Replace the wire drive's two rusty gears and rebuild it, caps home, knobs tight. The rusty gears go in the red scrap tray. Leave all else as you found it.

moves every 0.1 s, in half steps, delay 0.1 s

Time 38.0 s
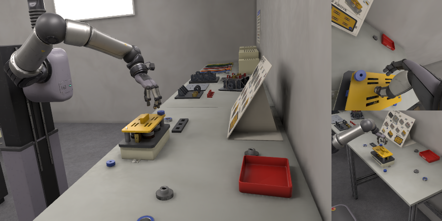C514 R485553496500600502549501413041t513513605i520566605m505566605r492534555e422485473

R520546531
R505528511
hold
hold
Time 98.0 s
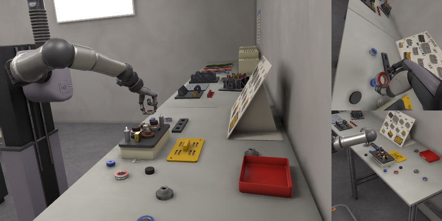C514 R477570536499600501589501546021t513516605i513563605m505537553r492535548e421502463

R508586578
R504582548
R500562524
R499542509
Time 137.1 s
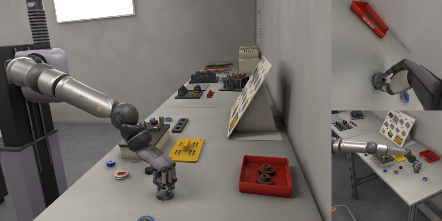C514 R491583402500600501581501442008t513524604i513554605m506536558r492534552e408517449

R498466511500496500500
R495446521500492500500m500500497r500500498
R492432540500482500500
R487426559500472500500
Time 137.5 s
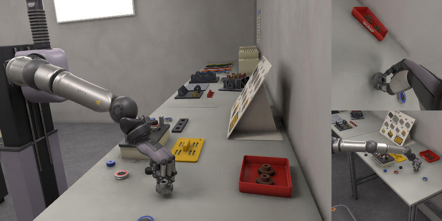C514 R490577405500600501584501445008t513524604i513553605m506536555r492534549e405511447

R483430575500462500500m500501498r500501498
R481438586500458500500e441458472
R483448593500454500500e444474476
R483456597500454500500
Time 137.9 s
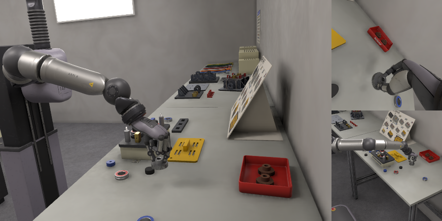C514 R488566417500600501594500465009t513524604i513553605m506537553r492534547e396503442

R482460599500452500500r499501500
R481464600500454500500
R481468600502454501500
R483472600502454501500
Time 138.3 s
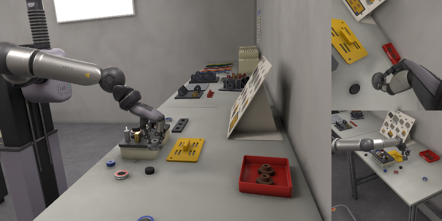C514 R485561434500600500600500491009t513524604i513553605m506537553r491535547e389501440

R483476600502452501500
R482478601500452500500
R481482603500454500500
R478484604500454500500
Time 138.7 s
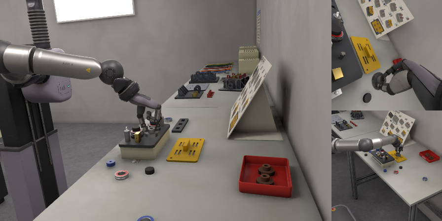C514 R482557450499600500598501518009t513524604i513553605m506537553r491535547e387499440

R480488605502454501500e501508498
R481492603502454501500e507510500
R482502594502456501500e509508501
R484510581501462498500
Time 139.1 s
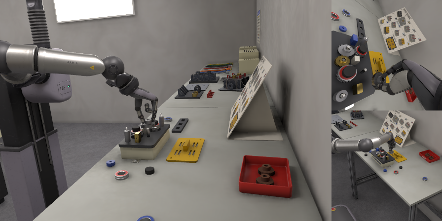C514 R479556467499600501590501543009t513524604i513553605m506537553r491535547e388500440

R488518557501472498500
R491522535500482500500
R496516517
R497508508
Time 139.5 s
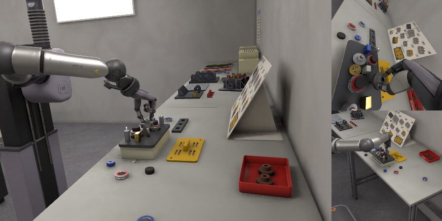C514 R478559474499600500584500554009t513524604i513553605m506537553r491535547e389501440

hold
hold
R499498502
hold
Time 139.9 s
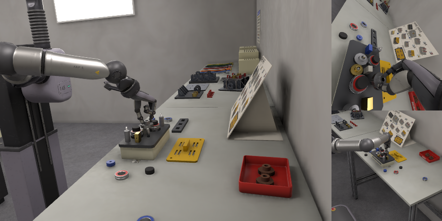C514 R478560474499600500584501555009t513524604i513553605m506537553r491535547e389501440

hold
R502500501
R502502501
R502506501
R500510500
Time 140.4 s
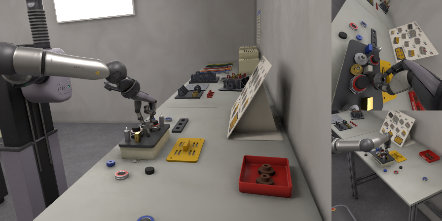C514 R478561474499600501584501555009t513524604i513553605m506537553r491535547e390501440

R499512502
R499514502t502510498i501490497r500501499
R499514502
R499514502
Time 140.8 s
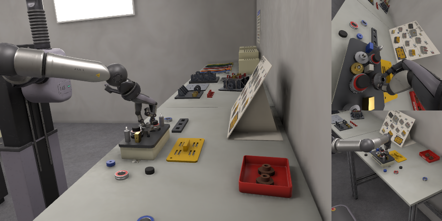C514 R478563474499600501584501555009t513524604i513553605m506537553r491536547e390502440

R499512502
R499512502
R498512503
R499514504
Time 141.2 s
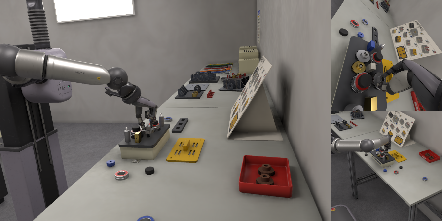C514 R478565474499600501584501555009t514524605i513553605m506537553r491536547e391503440

R499514504
R501514503
R501512503
R499512502
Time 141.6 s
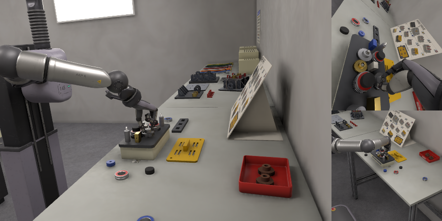C514 R478568474499600501584501555009t514524605i513553605m506537553r491536547e391504440

hold
R499504502t499510497
hold
hold
